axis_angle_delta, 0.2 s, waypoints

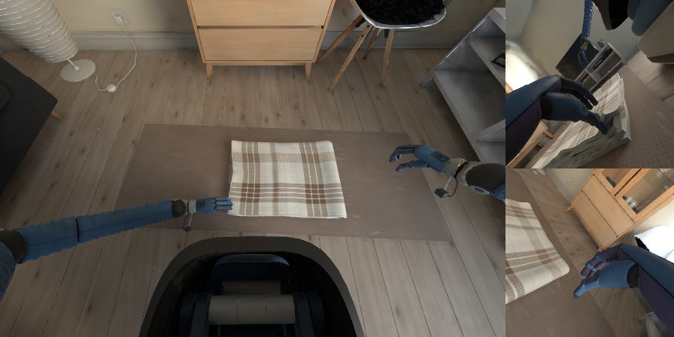R 578 -579 352, 24 11 -97, 88 41 26, 27, tips 15 21 144, 23 63 142, 6 63 142, -11 63 138. L 468 127 83, 10 -69 -71, -10 71 -70, 40, tips 15 -14 144, 23 -69 142, 6 -69 143, -11 -69 138. Camera 276 -2 981, 42 -1 -91, -1 -100 0

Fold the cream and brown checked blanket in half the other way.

right position: 0.0 0.0 0.0; gripper: 2.7; thumb: 0.0 0.0 0.0; index: 0.0 0.0 0.0; middle: 0.0 0.0 0.0
left position: 0.0 -1.3 -0.3; rotation: -0.99 0.13 0.04 1.2; gripper: 4.0; thumb: 0.0 0.0 0.0; index: 0.0 0.1 0.0; middle: 0.0 0.0 0.0; ring: 0.0 0.1 0.0
